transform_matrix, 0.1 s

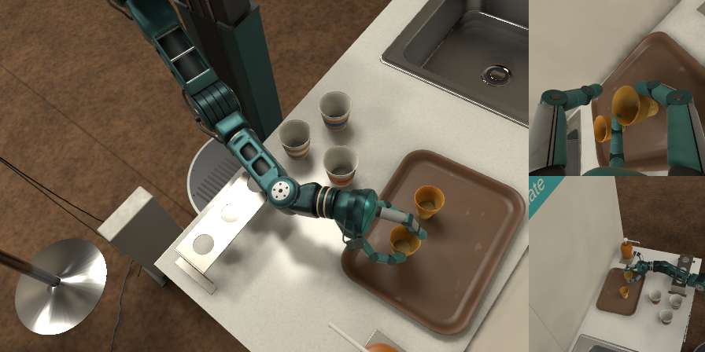R 154 762 1025, -29 83 -47, 17 -44 -88, 56, tips 0 -32 151, 33 19 152, -33 19 152. Camera 467 841 1830, -28 -42 -86, -63 76 -17
matrix: 0.941 0.172 -0.291 0.154 0.338 -0.442 0.831 0.762 0.014 -0.880 -0.474 1.025; gripper: 0.056; thumb: 0.000 -0.032 0.151; index: 0.033 0.019 0.152; middle: -0.033 0.019 0.152

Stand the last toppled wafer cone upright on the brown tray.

matrix: 0.941 0.168 -0.294 0.153 0.339 -0.436 0.834 0.761 0.011 -0.884 -0.467 1.013; gripper: 0.041; thumb: 0.000 -0.033 0.151; index: 0.027 0.016 0.151; middle: -0.027 0.016 0.150
